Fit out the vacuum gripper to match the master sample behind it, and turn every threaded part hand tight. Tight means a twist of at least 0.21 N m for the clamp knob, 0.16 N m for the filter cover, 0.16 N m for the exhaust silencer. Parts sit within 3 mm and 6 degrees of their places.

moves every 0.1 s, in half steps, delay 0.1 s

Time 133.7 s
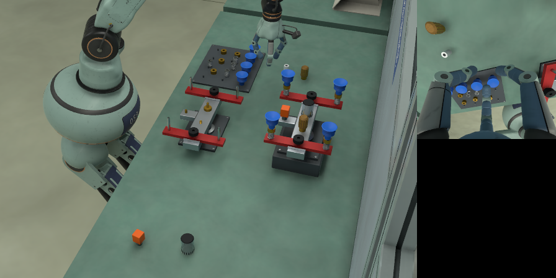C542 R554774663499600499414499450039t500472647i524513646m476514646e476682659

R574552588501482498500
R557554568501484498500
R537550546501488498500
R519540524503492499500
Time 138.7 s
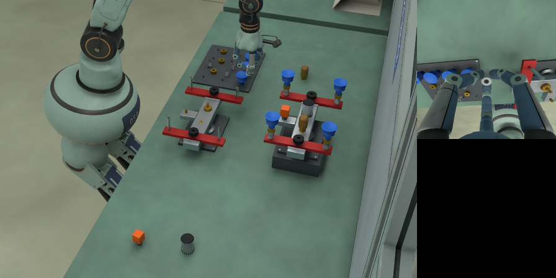C542 R531774644501600500420501440011t500487646i512507646m489507646e455668652

R411476415499504502500i483487488m518487488
R412486413
R416496415499502502500
R430508427499502502500
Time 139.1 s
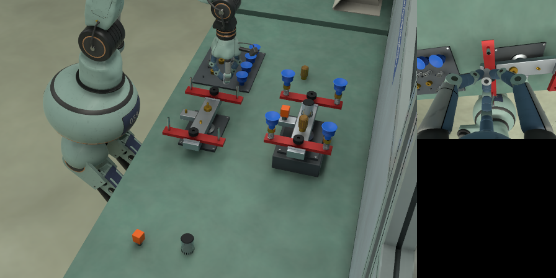C542 R509769623501600500419501442011t500487646i512507646m489507646e438662651

R449520446499502502500
R469526468
R487524486
R497516496
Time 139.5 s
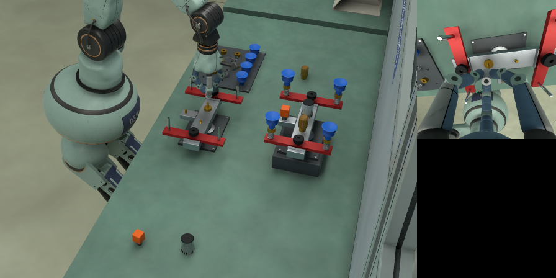C542 R500773613501600501418501443011t500487646i512507646m489507646e438662650

R500510500499502502500
R500506500
hold
R500502500
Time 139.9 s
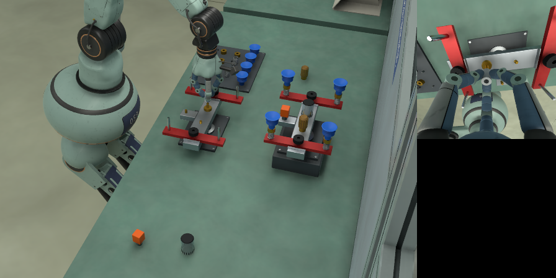C542 R500776612500600500417500444011t500487646i512507646m489507646e439663650

Rt500517491i483487489m517487489
hold
hold
R500502500
R500506500
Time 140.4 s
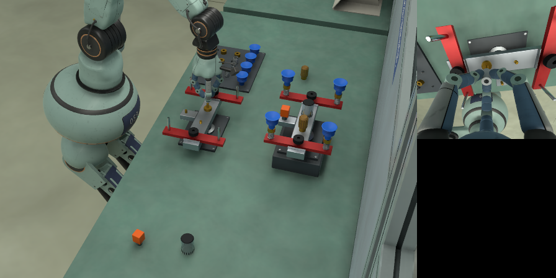C542 R500776612500600500417500444011t500487646i512507646m489507646e439663649

R500510500
R500510500
R500508500
R500508500i484486489m516486488
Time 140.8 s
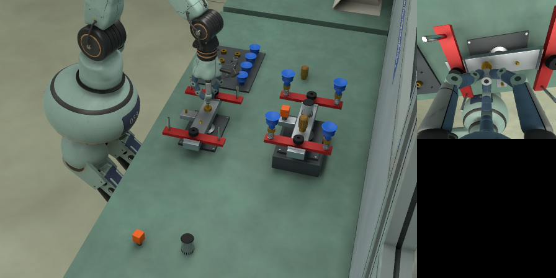C542 R499778612500600500417500444011t500487646i512507646m489507646e440663649

hold
R500502500
hold
hold
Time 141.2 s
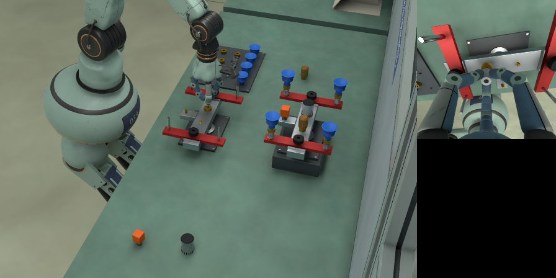C542 R499779612500600500417500444011t500486647i513506646m489506646e441663649

R500506500
R500512500
R500514500
R500512500
R500508500
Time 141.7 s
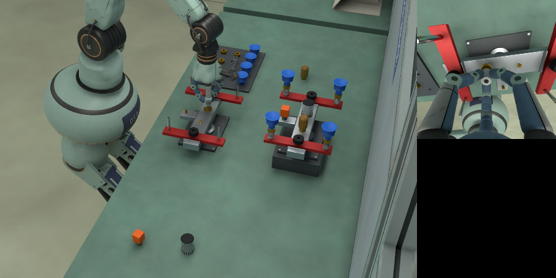C542 R499781612500600500417500444011t500486647i513506646m489506646e442664648

R500504500
R500502500
hold
hold
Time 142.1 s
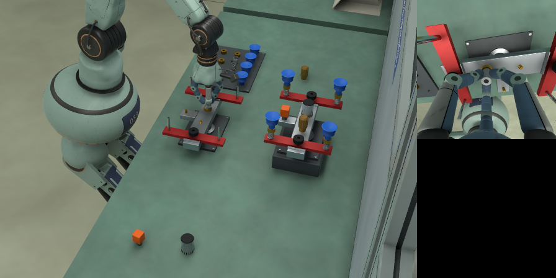C542 R499782612500600500417500444011t500486647i513506646m489506646e443664648

Rt500509496i491493495m508493495
R500498500t500501500i499500500m501500500
R500490500t500498500i502501500m498501500
R500480500t500496500i504502500m497502500
R504464502500498500500t500490499i509505499m491505499
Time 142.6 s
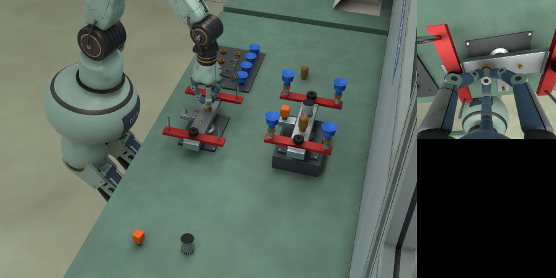C542 R499781612500600500417500444015t500484647i514508647m487508647e441663648

R512452506t500485499i513508500m486507500
R534450522500498500500t500489499i509506500m489506500
R557456541500496500500t500495500
R578468554500494500500i501501500m498501500
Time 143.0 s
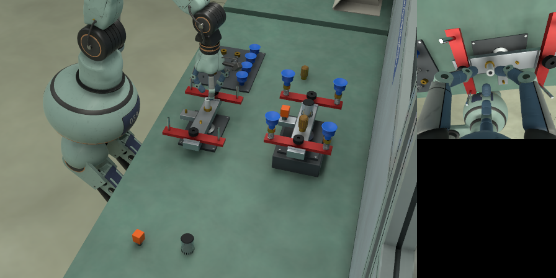C542 R503772615500600500418500443040t500471646i525514646m476513646e439662650

R590484561500494500500
R593498564500494500500
R591506563503494499500
R590510565503492499500
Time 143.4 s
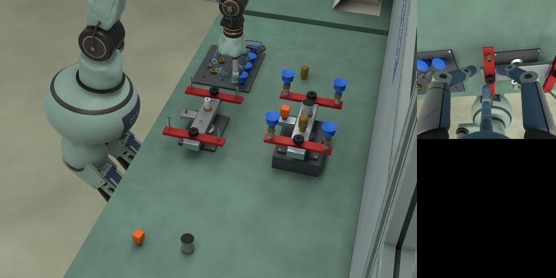C542 R524767630499600499421499438042t500471647i526515646m474514646e451667650

R589514562501492498500
R592520566501492498500
R593524564501492498500
R589524562501492498500
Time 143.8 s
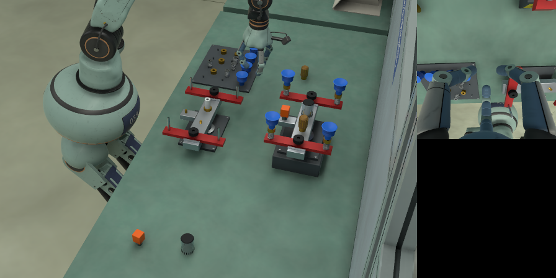C542 R544771645499600499425499434042t500471647i526515646m474514646e467675652

R587526561501494498500
R589530562501494498500
R589532562501492498500
R590534561502492496500
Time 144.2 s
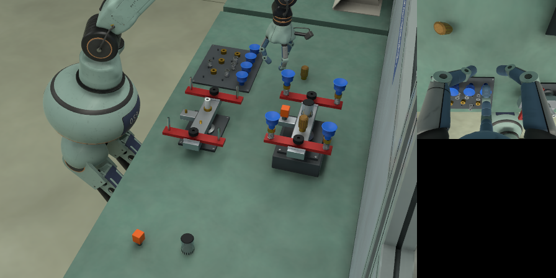C542 R563776659499600499429499430042t500471647i526515646m474514646e483688658

R585534558502494496500
R572532549501496498500
R558528537501496498500
R539520525
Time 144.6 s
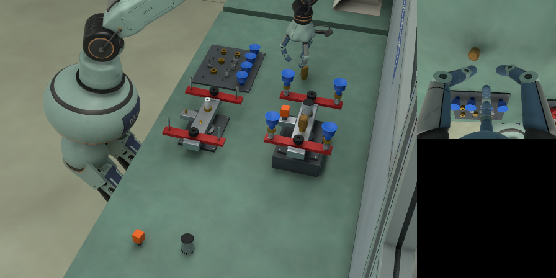C542 R580783671499600500432499427042t500471647i526515646m474514646e496706664

R522514514501498498500
R511508508
R506506505
hold
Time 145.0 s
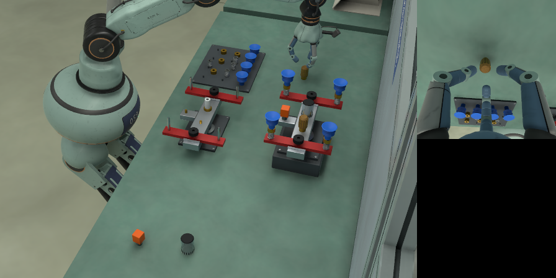C542 R584786674500600500433500426042t500471647i526515646m474514646e499711665

hold
hold
R500510500
R502524501
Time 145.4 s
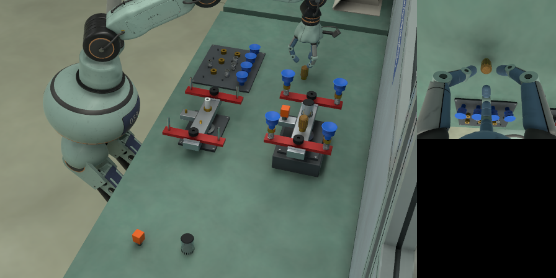C542 R585787674500600500433500426042t500471647i526515646m474514646e499711665

R502532501
R502536501
R500532500
R500524500
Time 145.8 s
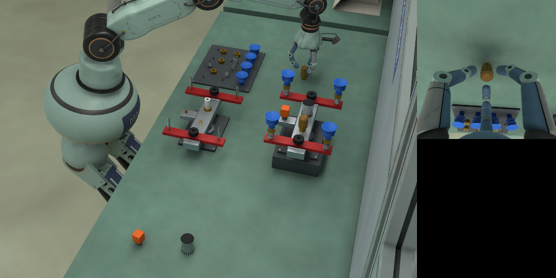C542 R585794675500600500433500426042t500471647i526515646m474514646e500714665

R500514500
R500508500
hold
hold
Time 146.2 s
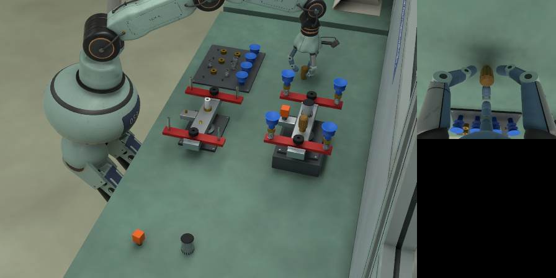C542 R585796675500600500433500426042t500471647i526515646m474514646e500715665

hold
Rt500505500i496498500m504498500
R500502500
Rt500505500m504498500
Rt500505500i496498500m504498500
Rt500505500i496498500m504498500
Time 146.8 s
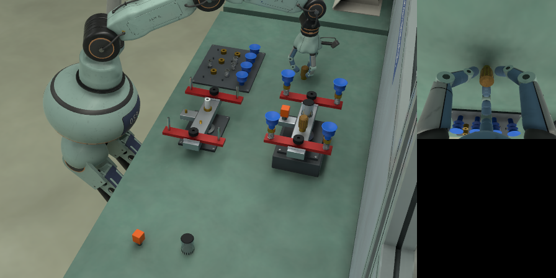C542 R585797675500600500433500426033t500476647i522513646m478512646e500715665

Rt500505500i496498500m504498500
Rt500505500i496498500m504498500
Rt500505500i496498500m504498500
Rt500499500i496498500m504498500
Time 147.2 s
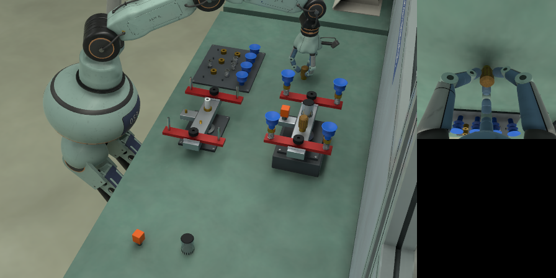C542 R585797675500600500433500426024t500481647i518511646m482510647e500715665

R500502500t500504498i495497498m505497498
Rt500512494i486492492m514492492
Rt500519490i479487486m522487486
R500496500t500520490i478487486m523487485
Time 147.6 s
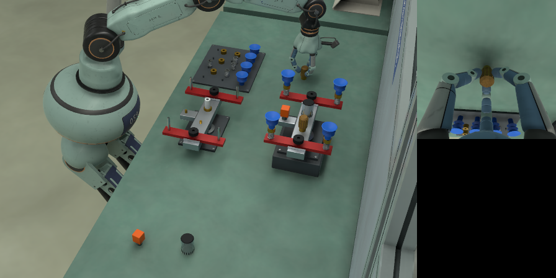C542 R585797675500600500433500426020t500483646i516510646m484509646e501715665

R498488499500498500500t500519490
R496474495498488499500
R489462490500476500500
R471448478500464500500
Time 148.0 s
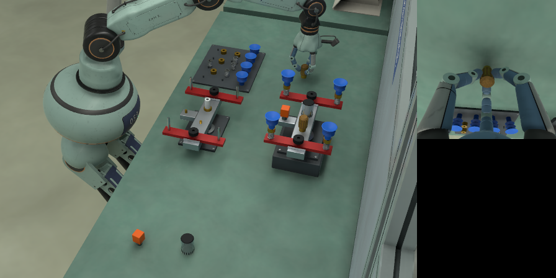C542 R584793674500600500438500422019t500483646i516510646m484509646e499711665

R454440463500454500500
R435436443500446500500
R422438430499438502500
R415446426499432502500
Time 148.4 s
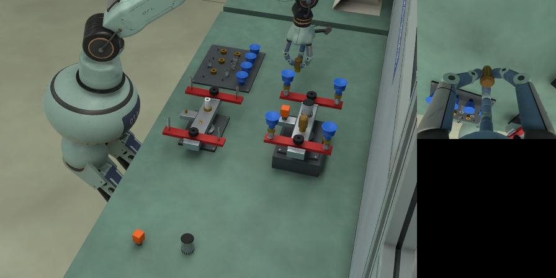C542 R573780664501600500471500404019t500484646i516510646m484509646e487692658

R411452424499426502500
R407456422499422502500
R409460423499420502500
R407464422499416502500
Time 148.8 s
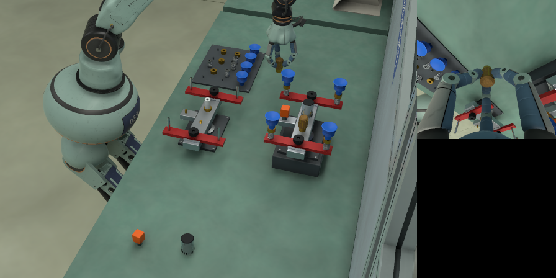C542 R553770647501600500528500404019t500484646i516510646m484509646e468676652

R407470422499416502500
R407474420499414502500t500517491i478485486m523490487
R408476421498416504500
R408480421498416504500
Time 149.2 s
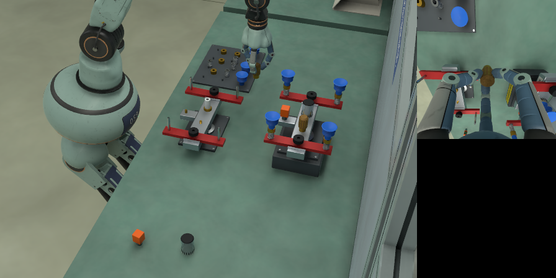C542 R535764632502600500575499434019t500484646i516510646m484507646e456669649

R405486419499418502500
R406494417499422502500m523491487
R405504414499424502500
R408520418498432504500
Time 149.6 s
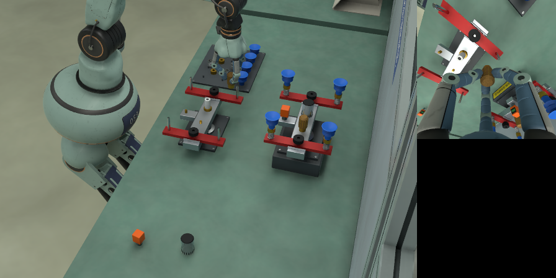C542 R512761611501600501600499498019t500484646i516510646m484508646e441663649

R411534424498438504500
R435546443497446501500
R460552464497454501500i478485485m524492486
R481544481499464502500
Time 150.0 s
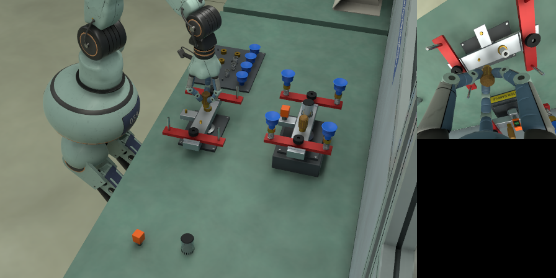C542 R496770597501600501591499542019t500484646i517510646m484508646e440663646

R493532492499476502500
R499518497497488501500
R500510500i476487485m521490487
hold
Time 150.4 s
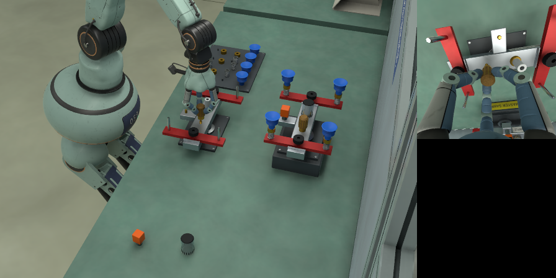C542 R494776595500600500583500556019t500484646i518508646m486509645e442664644

R500502500
hold
hold
Ri475488485m521490488
